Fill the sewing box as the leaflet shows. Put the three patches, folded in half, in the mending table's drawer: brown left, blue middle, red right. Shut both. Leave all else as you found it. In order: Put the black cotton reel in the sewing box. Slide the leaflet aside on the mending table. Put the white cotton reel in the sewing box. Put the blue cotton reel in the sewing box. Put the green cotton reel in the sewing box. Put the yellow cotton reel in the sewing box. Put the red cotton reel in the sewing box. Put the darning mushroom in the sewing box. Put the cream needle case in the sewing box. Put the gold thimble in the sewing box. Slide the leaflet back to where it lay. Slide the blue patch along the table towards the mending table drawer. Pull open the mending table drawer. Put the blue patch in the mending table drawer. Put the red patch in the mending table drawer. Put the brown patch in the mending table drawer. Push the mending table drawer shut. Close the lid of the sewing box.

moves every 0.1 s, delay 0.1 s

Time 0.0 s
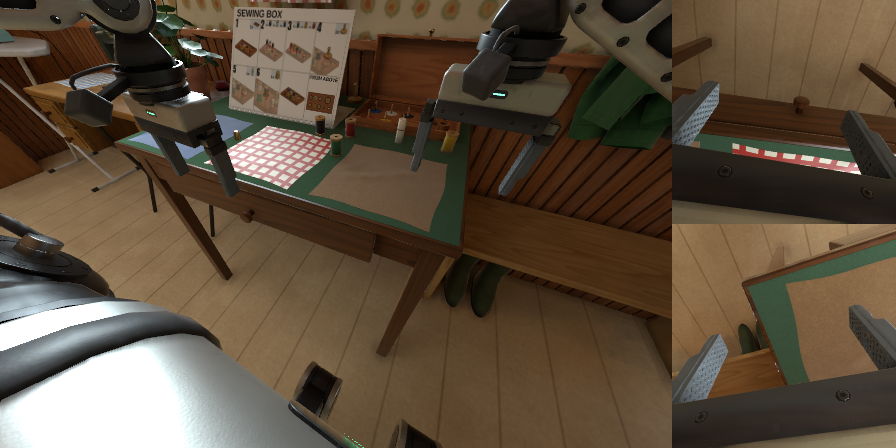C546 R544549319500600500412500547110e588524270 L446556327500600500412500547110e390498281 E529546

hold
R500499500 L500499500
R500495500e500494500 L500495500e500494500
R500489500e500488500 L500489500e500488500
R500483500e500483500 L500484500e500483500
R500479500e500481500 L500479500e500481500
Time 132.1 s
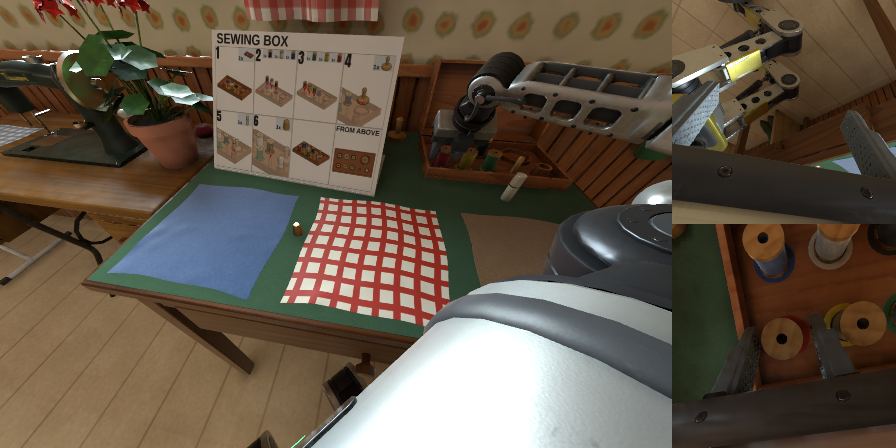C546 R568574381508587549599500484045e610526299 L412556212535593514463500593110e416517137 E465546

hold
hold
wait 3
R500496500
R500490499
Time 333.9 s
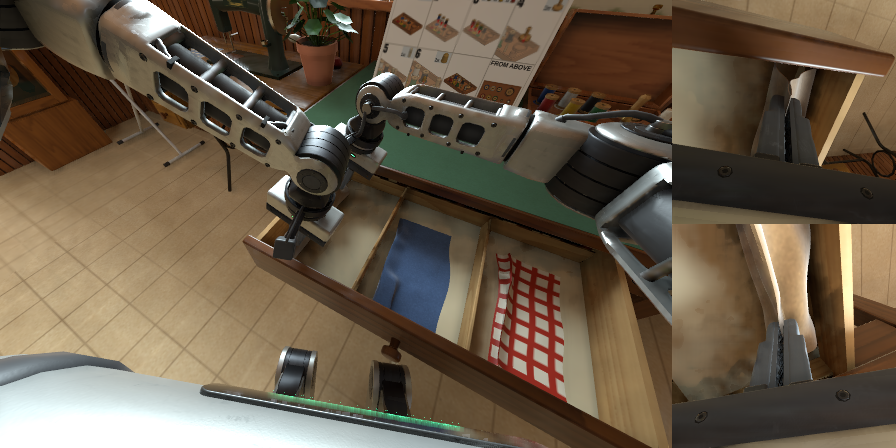C552 R503593351472595515417468545002e575540298 L481593311472595515417468546002e436503310 E508552

R517514491501500503500 L516514491502500503500
R517513491501500503500 L516514491502500503500
R516514491502500503500 L516513491502500503500
R515514491502500503500 L515512491501500503500
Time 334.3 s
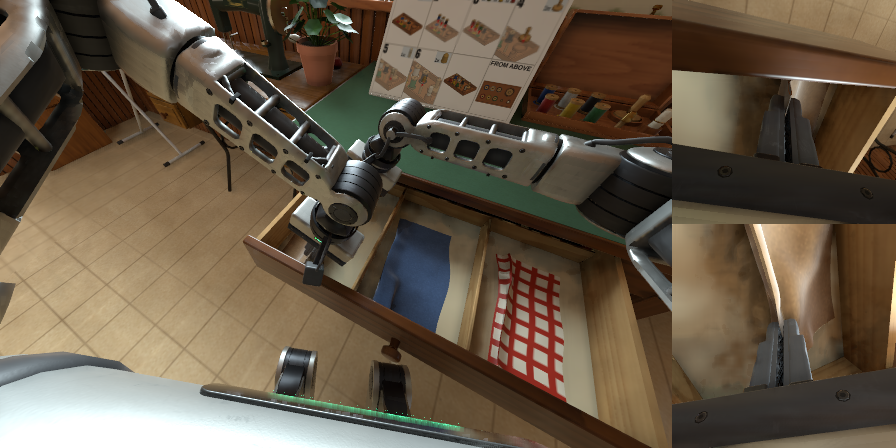C552 R511600346467593518419462544002e588545292 L489601307467592518419462544002e452509312 E508552

R513512492501500503500 L513510492501500502500
R510509494501500502500 L511508494501500502500
R507506496501500501500 L507506496
R505504498 L504504498
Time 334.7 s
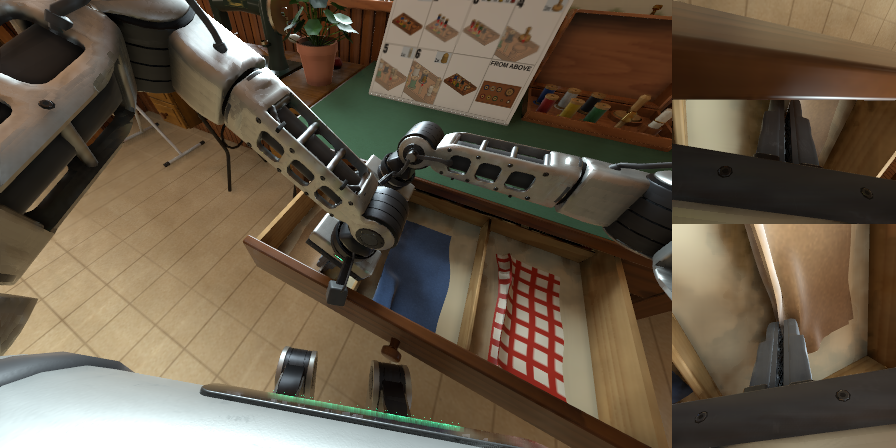C552 R515605343464591520420459543002e593548289 L494604304464591520420459544002e459512312 E508552

hold
hold
hold
R500500500500500500516 L500500500501500500516
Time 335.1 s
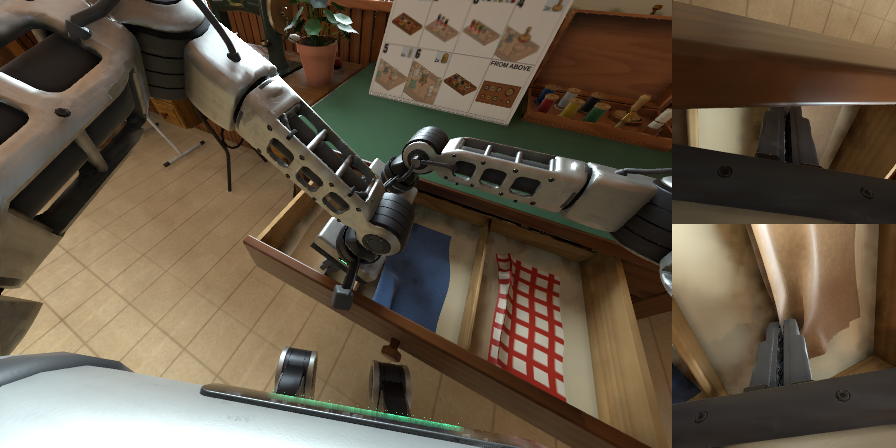C552 R517606343463591520420458543002e594548288 L495606303463591520420458544002e460513312 E508552

hold
hold
hold
R500500500500500500516 L500500500500500500516
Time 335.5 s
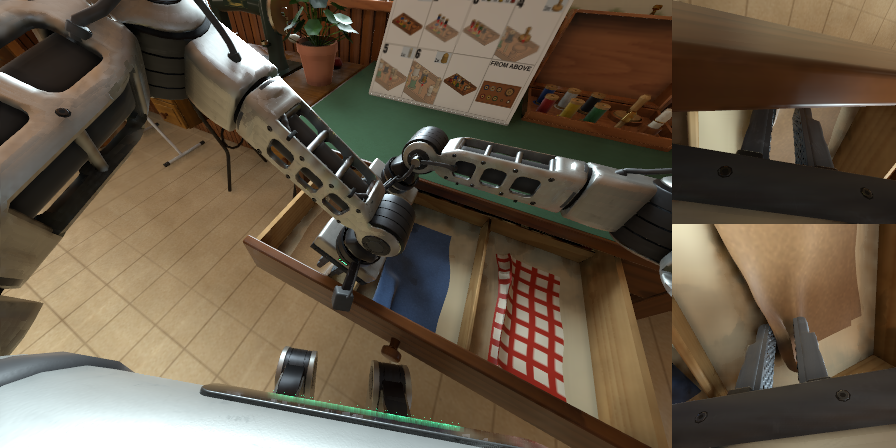C552 R517606343463591520420458543018e594548288 L495606303463591520420458543018e461513312 E508552

hold
hold
R501497500 L501498500
R502494499 L502494499
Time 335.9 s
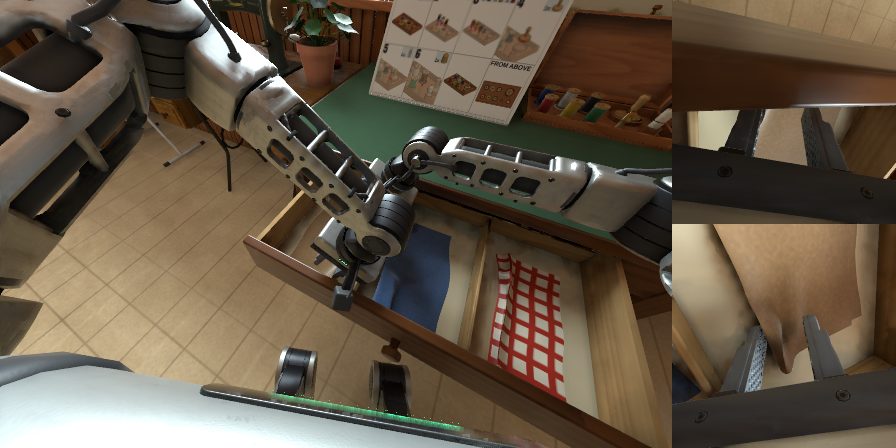C552 R517606343463591520420458543034e594548288 L495606303463591520420458543034e461513312 E508552

R504488497 L505488498
R507482496500500500504 L507482497499500500504
R508476496499500499500 L508478496499500499500
R507474496498500497508 L507475496499500497510e495483496
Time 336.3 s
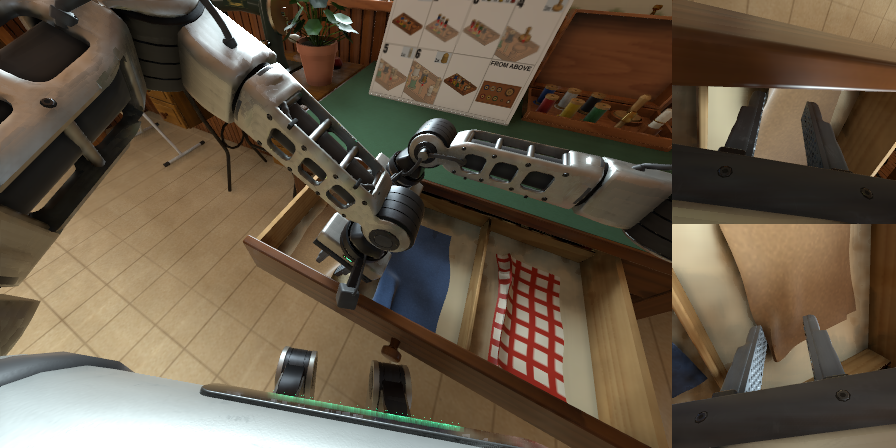C552 R519600342463591520420458543038e596546287 L497601302464591520420458544036e461510311 E508552

R505473498497500494500 L504473497496500494500
R502473499495500491508 L502473498494500491508
R500474500493500489500 L500474500494500489500
R501473500493500488508 L500473501494500488508
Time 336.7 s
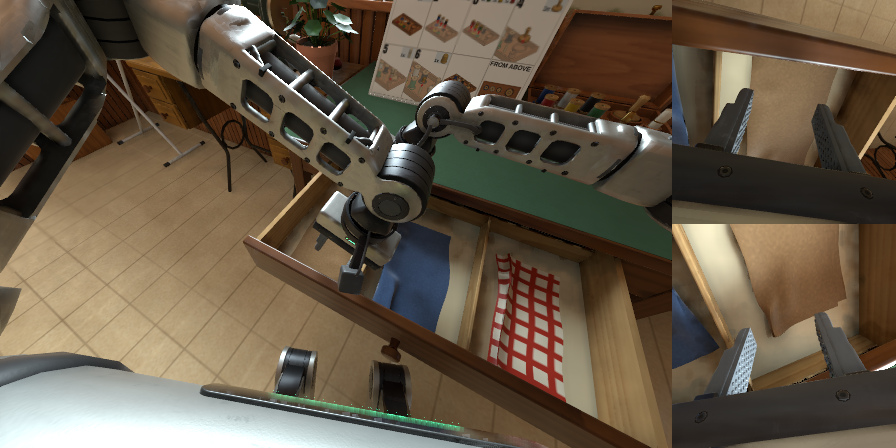C552 R521589341471594516417467545054e595538289 L499589301472595515417468546054e453504310 E508552

R501473500493500488500 L500473500493500488500
R500473500493500488506 L500473499493500489506
R500475500494500489500 L500474499494500490500
R500478500495500491500 L500478499495500491500
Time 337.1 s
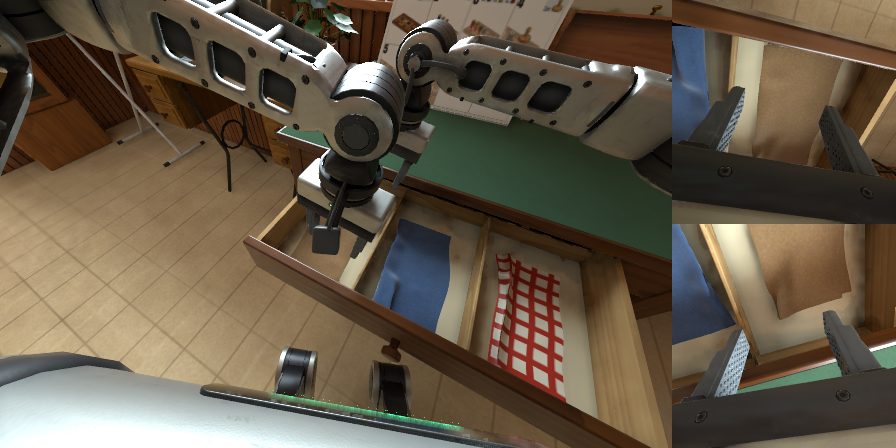C552 R521577341489599506413488548068e585528295 L499577301489599506413488548068e437501309 E508552

R500485500497500493500 L500484500496500494500
R500491500498500496500 L500491500498500496500
R500496500499500498500 L500496500
R499499500500500499505 L500499500499500500505
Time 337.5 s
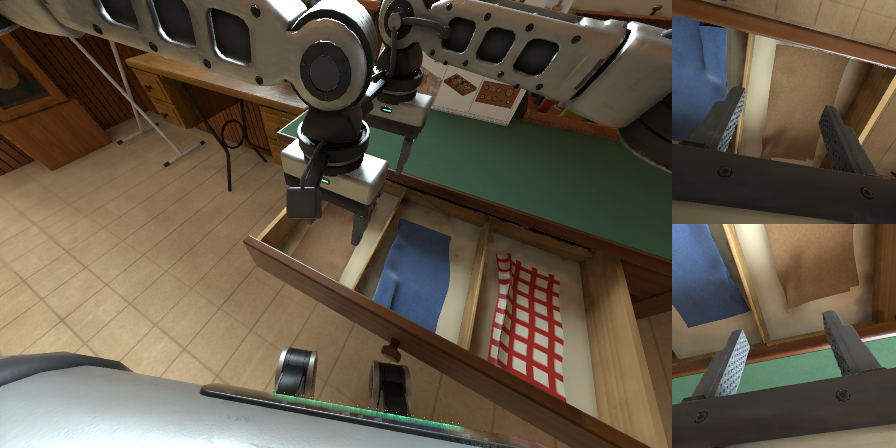C552 R521570340500600500412500548068e579523297 L499570301500600500412500548068e429501307 E508552

R500500500500500500500
R500500500500500500497 L501500500500500500500
L500500500501500500497
Le500496498
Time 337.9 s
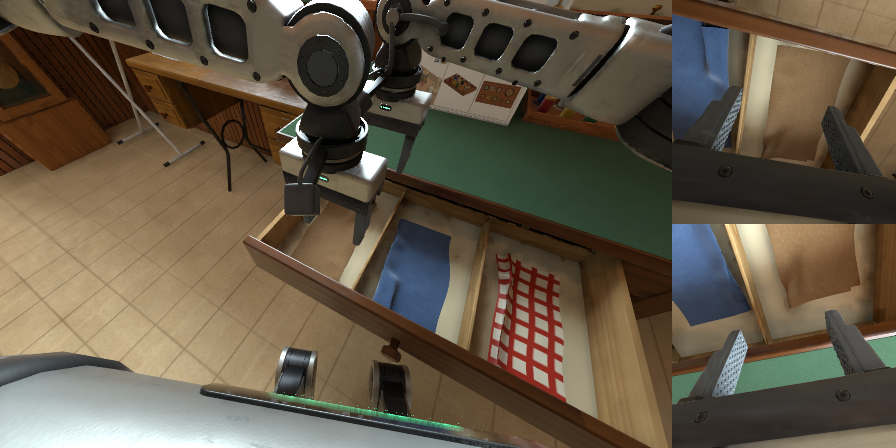C552 R521569340500600500412500548070e578522297 L499569301500600499412500548073e429501308 E508552

hold
hold
hold
R503500500500502500500 L500500499499501500500
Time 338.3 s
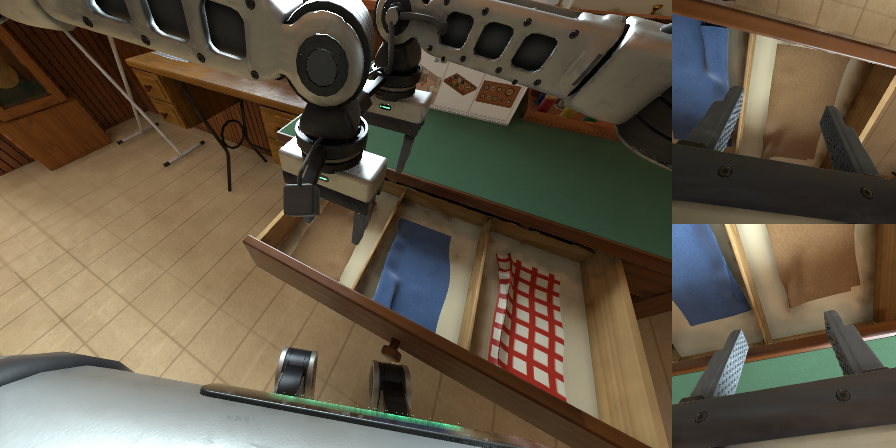C552 R521569340501600500412500548070e578522297 L499569301500600500412500548070e429500307 E508552

R506499500500504500500 L500501498499504500492
R509496501500508500500 L499501496500507500500
R512494501500512500500 L498501494500511500492
R516493501500515500500 L497501493500514500500
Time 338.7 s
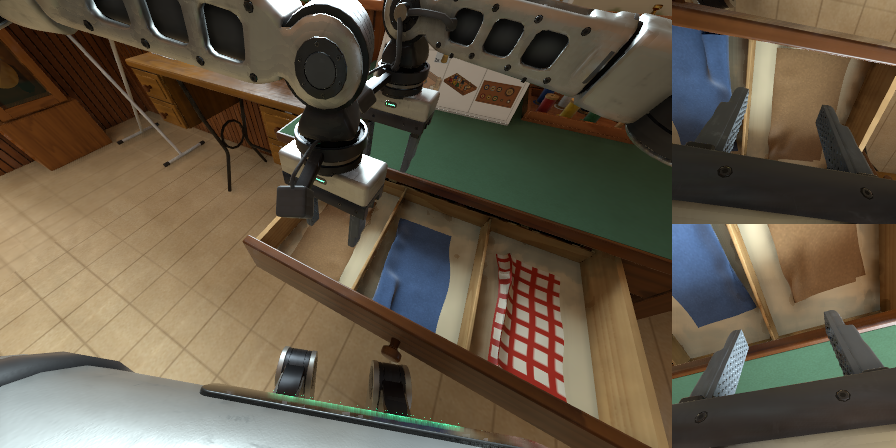C552 R525568341501600500419500558070e581522296 L499569299500600500418500557055e428501307 E508552

R518493501500517500500 L496502493500515500492
R519493502500518500500 L496502493500515500500
R519493502500518500500 L496502492500516500493
R519492503500517500500 L496502491500516500500
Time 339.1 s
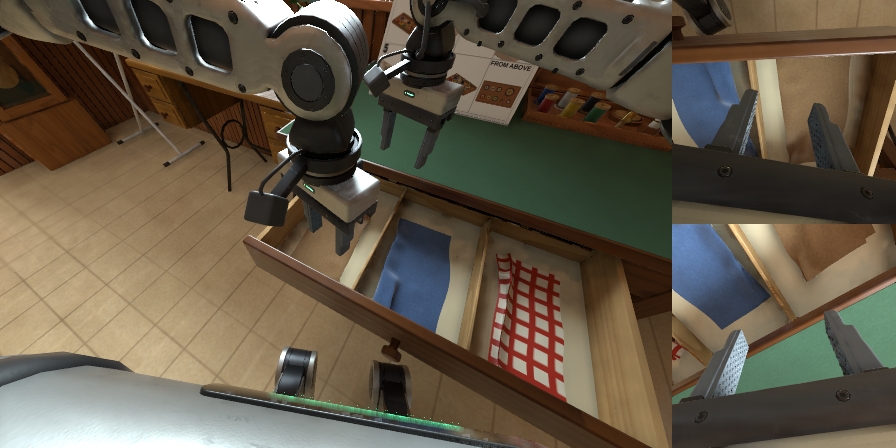C552 R532565341500600500434500575070e585521295 L497570296500600500431500573040e427502307 E508552

R519492503500517500500 L496502491500516500492
R519493502500518500500 L496501492500516500500e498499499
R519494502500518500500 L496501492500516500493
R519494502500517500500 L495501491500516500500
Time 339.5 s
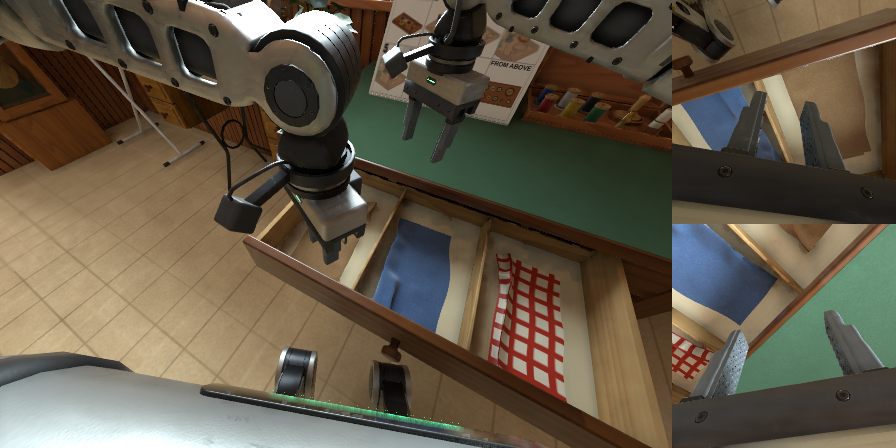C552 R540562343500600500457500590070e590519292 L496571293500600500451500587025e426503308 E508552

R519493502500517500500 L495502491500515500496
R519492502502517501500 L497503493500514500500
R518491503504517501500 L499504494500513500497
R518490504506517501500 L500505495500512500500
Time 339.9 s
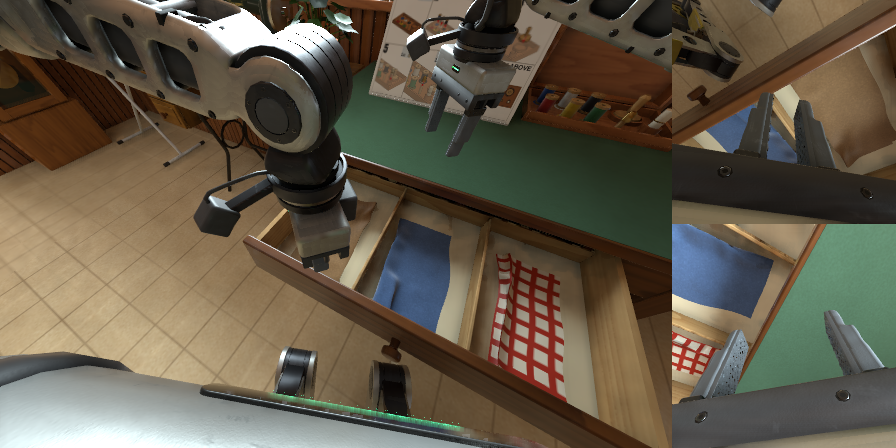C552 R549558344499600502482498598070e594518289 L494572289500600500472500596018e425504308 E508552

R518490504507516502500 L500506495500512500500
R520490503507515502500 L501506495500511500500
R520490504507516502500 L501506495500511500495
R519490504507516502500 L500506495500511500500
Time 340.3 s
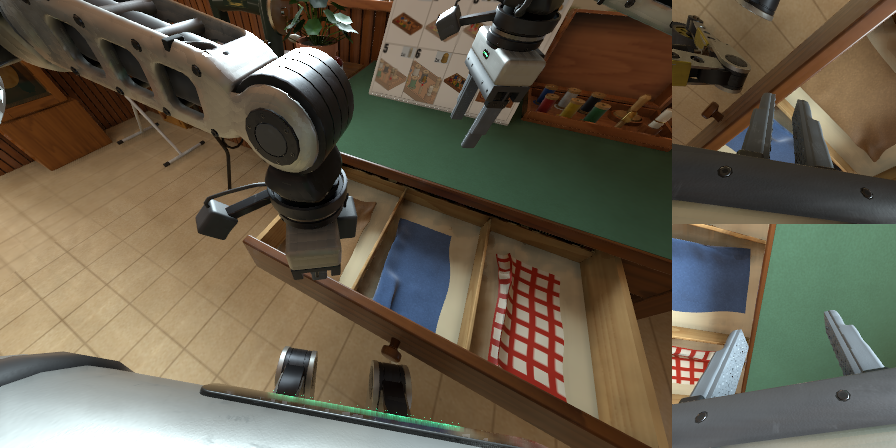C552 R557554345499599513507488599070e601517284 L494574287500600500490500599013e426506309 E508552

R519490504507516502500 L499506495500511500500
R520490504507516503500 L500506495500512500500
R520490505508515503500 L500505495500512500496
R521489504508515503500 L500505496500511500500
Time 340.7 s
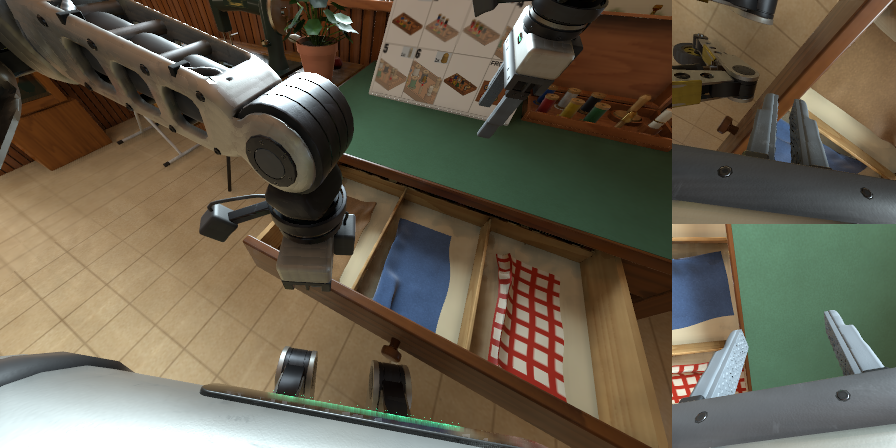C552 R566550347499597524531478592070e607516279 L494577285500600500508500600007e428508310 E508552

R520489504507515503500 L500505496500511500500e504500501
R520490504507516503500 L500506495500511500500
R519490504508516504500 L500506495500511500500
R519490505508515504500 L500506495500511500500
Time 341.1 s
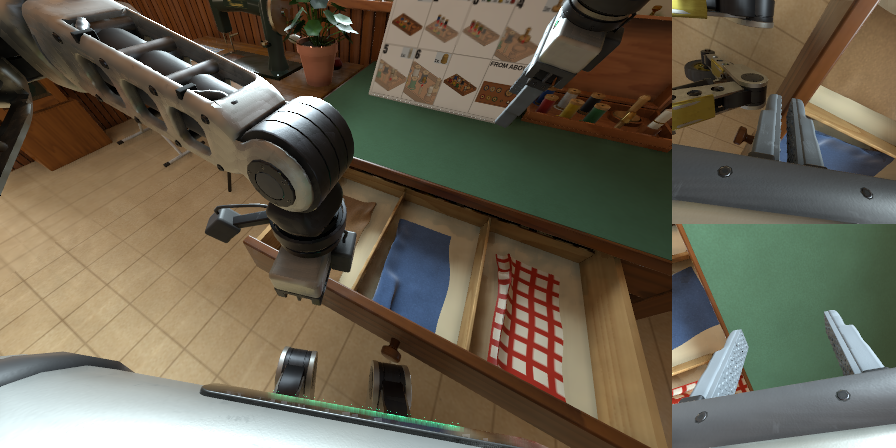C552 R575545349501594535553470579070e612516274 L494580283500600500524500597007e429509310 E508552

R520490504507515504500 L501505495500511500493
R520490504507515504500 L500505495500511500500
R520489504508515504503 L500506495500511500500
R519489506509514504500 L500506497500509500500
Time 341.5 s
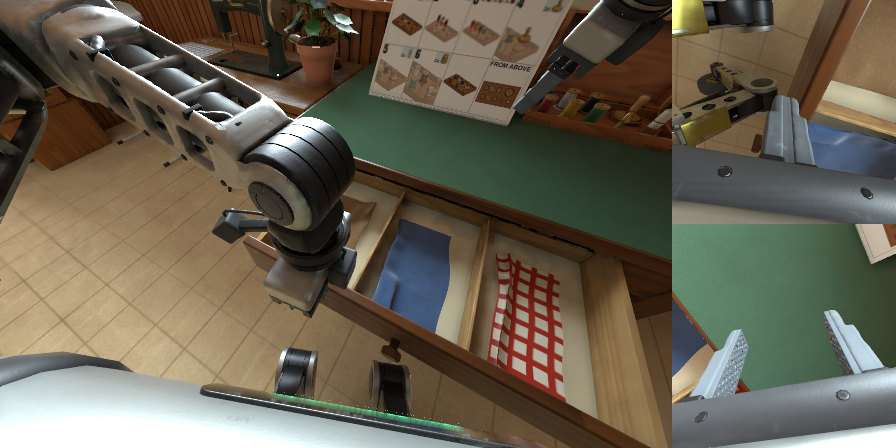C552 R583541351504589545572466561072e616516269 L494582280500600500541500591000e431511311 E508552

R519490508510514504492 L500507498500506500500
R520490509510513504500e506499490 L500507499500503500500
R519490509511512505494 L500507500
R519489508511513505500 L500507500
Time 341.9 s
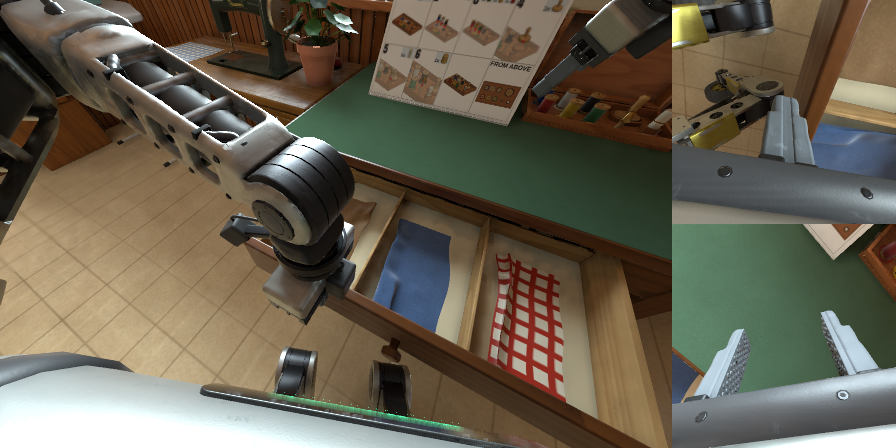C552 R592536355509582556585464539061e619517265 L494585280500600500548500588000e432513312 E508552

R519491508511512505496 L501507500500500500500
R519491509512512506500 L500507501
R519491509512512506497 L500507500
R519489509512511506500 L500507500
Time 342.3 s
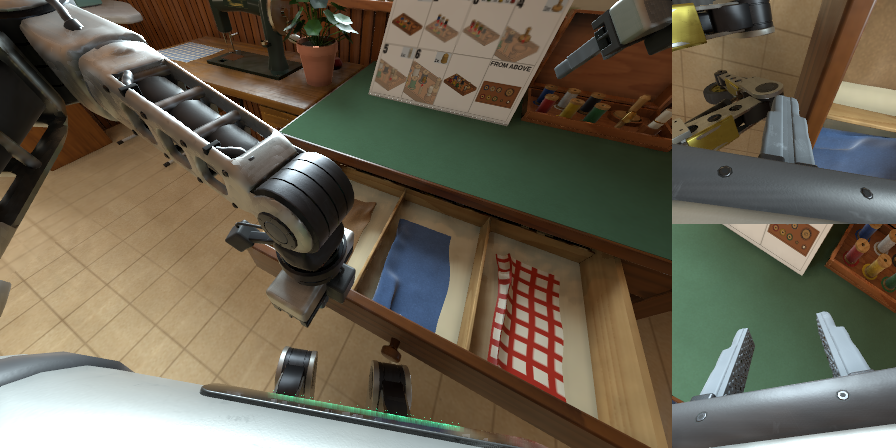C552 R601531359515571569594468513054e622519260 L494589280500600500548500588000e433515313 E508552

R519489508512511506496 L500508501
R520490508512511506500 L500508501
R519489509512510507497 L501507500
R520489509513509507500 L501507500
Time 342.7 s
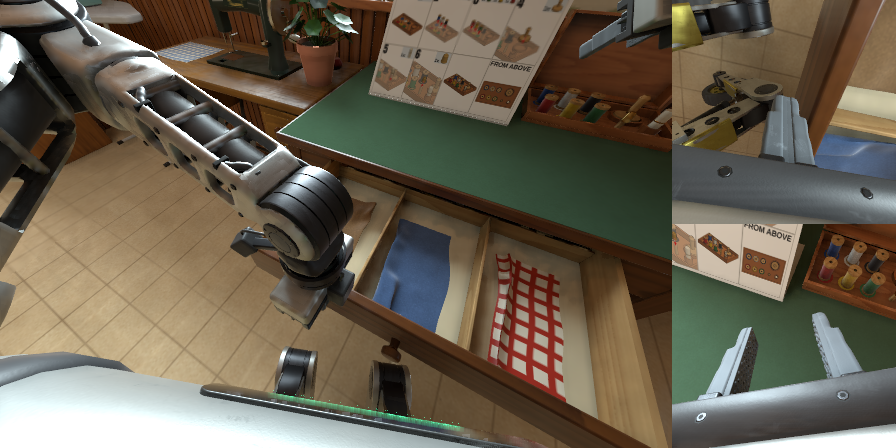C552 R609527362520561577597475495047e623520258 L495592280500600500548500588000e433517313 E508552

R520489508513509507496 L501507500
R519489508512509507500 L500507500
R519488508512509507500 L500508500
R517490507512508506500 L500507501
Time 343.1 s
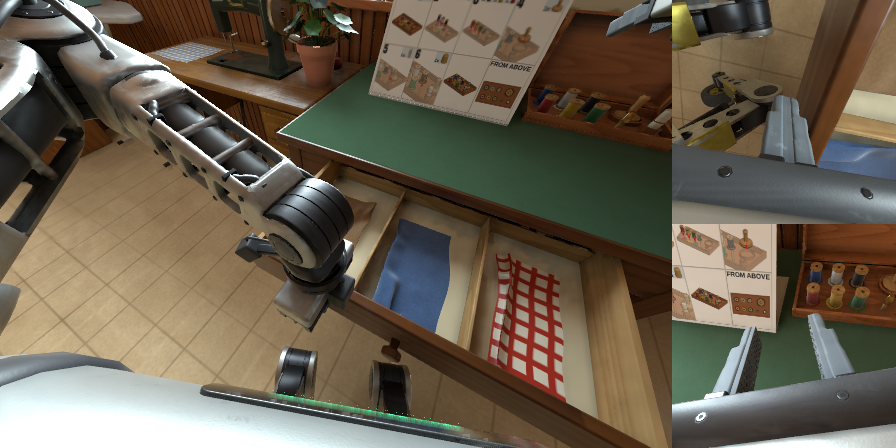C552 R617522366525548584597489478043e624522256 L495595280500600500548500588000e434519314 E508552

R514492506510506505497 L500506500
R509494504507504503500 L500504500
R505496502505503502500 L500503500
R502498501
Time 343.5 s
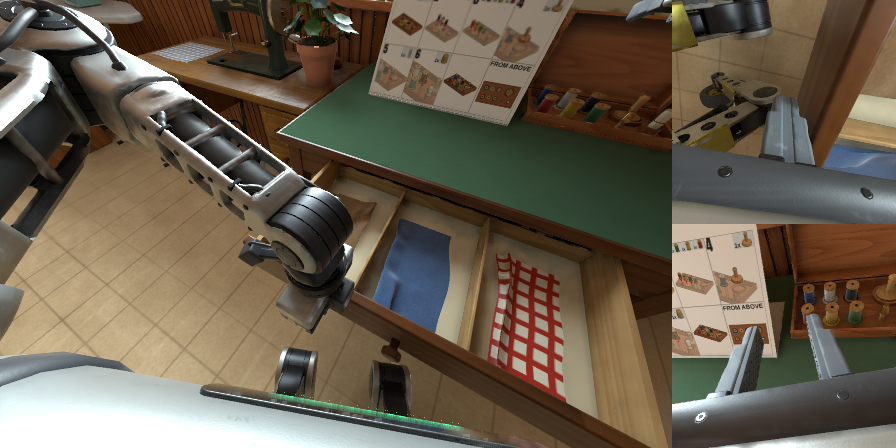C552 R623519369529538588595499469040e625524255 L495597280500600500548500588000e434521314 E508552

L500500500
hold
R500500500
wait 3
R501500499
hold
hold
